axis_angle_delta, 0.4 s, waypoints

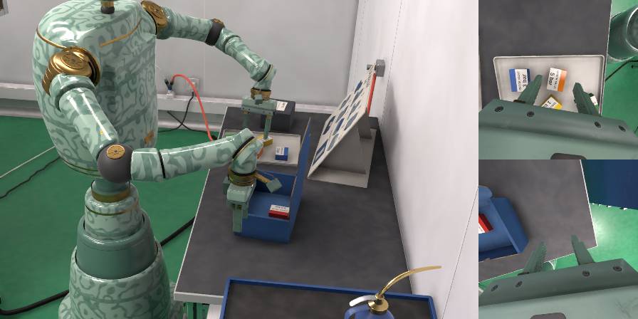R 527 -294 1003, -1 0 -100, 5 -100 0, 50. L 407 285 935, 0 -27 -96, -100 5 -1, 61. Base. Camera 864 -1487 1912, -24 83 -51, 96 29 3

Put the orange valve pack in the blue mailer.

right position: 0.0 0.0 0.0
left position: 0.2 0.1 -5.4; rotation: 0.19 -0.37 0.91 1.3
base: 0.0 0.0 0.0
